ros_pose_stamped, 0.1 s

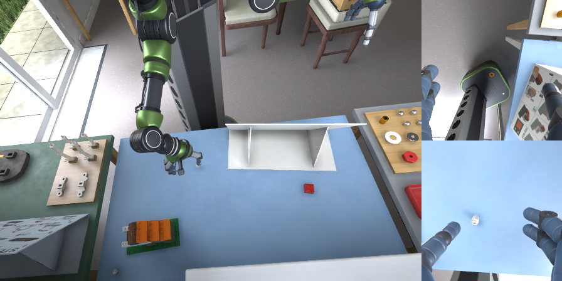R 258 -302 106, 0 -1 -100, -38 -92 1, 79, tips 0 -49 146, 12 47 146, -12 47 146. L 328 442 329, 0 0 -100, 82 -58 0, 126, tips 0 75 145, 12 -74 147, -12 -74 147. Base. Camera 634 -374 863, -46 24 -86, 60 79 -10
right_pose: {position: {x: 0.2576, y: -0.3019, z: 0.1057}, orientation: {x: 0.981, y: -0.196, z: 0.002, w: 0.004}}
right_gripper: {position: 0.0795}
right_thumb: {thumb_x: 0.0000, thumb_y: -0.0492, thumb_z: 0.1456}
right_index: {index_x: 0.0115, index_y: 0.0474, index_z: 0.1463}
right_middle: {middle_x: -0.0115, middle_y: 0.0474, middle_z: 0.1464}
left_pose: {position: {x: 0.3277, y: 0.4416, z: 0.3286}, orientation: {x: 0.888, y: 0.460, z: 0.000, w: 0.001}}
left_gripper: {position: 0.1261}
left_thumb: {thumb_x: 0.0000, thumb_y: 0.0752, thumb_z: 0.1454}
left_index: {index_x: 0.0115, index_y: -0.0741, index_z: 0.1465}
left_middle: {middle_x: -0.0115, middle_y: -0.0741, middle_z: 0.1465}
base: {forward: 0.0000, left: 0.0000, turn_left: 0.000}

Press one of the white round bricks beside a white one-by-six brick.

right_pose: {position: {x: 0.2476, y: -0.2718, z: 0.0905}, orientation: {x: 0.996, y: -0.092, z: 0.001, w: -0.001}}
right_gripper: {position: 0.0798}
right_thumb: {thumb_x: 0.0000, thumb_y: -0.0499, thumb_z: 0.1455}
right_index: {index_x: 0.0115, index_y: 0.0477, index_z: 0.1463}
right_middle: {middle_x: -0.0115, middle_y: 0.0478, middle_z: 0.1464}
left_pose: {position: {x: 0.3278, y: 0.4415, z: 0.3286}, orientation: {x: 0.888, y: 0.460, z: 0.000, w: 0.001}}
